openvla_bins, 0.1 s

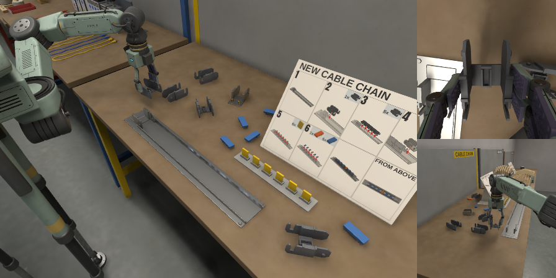R -240 -215 1051, 4 72 69, 64 -54 54, 57. Base. Camera 643, -4 -74 -67

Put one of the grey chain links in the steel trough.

131 141 113 128 131 132 102 128 128 128
